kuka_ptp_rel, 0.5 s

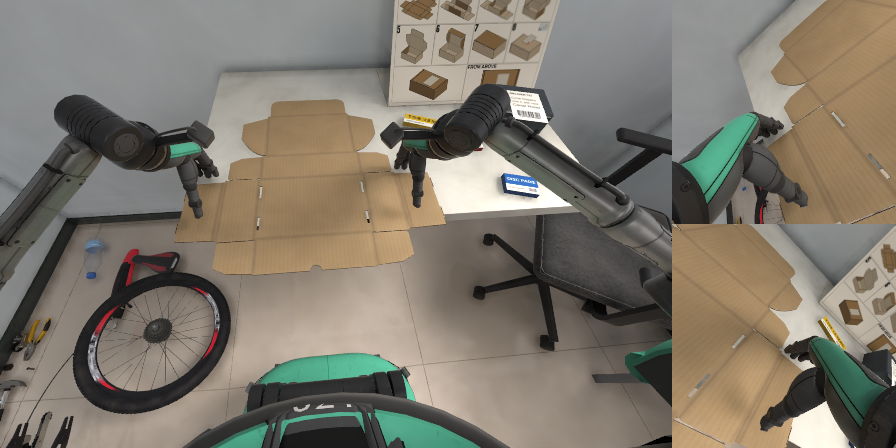R joints 45 52 -42 118 41 -83 45, 499 -196 34, -14 -2 -99, 99 4 -14, 96, tips 15 -12 123, 21 106 124, 4 104 125, -13 107 122, -28 104 102. L joints 35 47 -27 117 39 -86 38, 504 221 35, -15 -3 -99, -99 1 15, 96, tips 15 12 123, 21 -106 124, 4 -105 126, -13 -107 122, -28 -104 102. Torso joints 195. Base. Head -5 48. Camera 155 -7 446, 52 -6 -85, -9 -100 2

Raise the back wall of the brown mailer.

R: PTP_REL {A1 1.23, A2 1.70, A3 -10.78, A4 15.36, A5 -9.27, A6 12.45, A7 -22.42}
R: SET_middle({middle_x 0.0, middle_y 1.9, middle_z -0.1})
L: PTP_REL {A1 -1.09, A2 -7.90, A3 16.30, A4 -24.52, A5 30.23, A6 20.80, A7 -19.97}
L: SET_middle({middle_x 0.4, middle_y -1.5, middle_z -0.5})
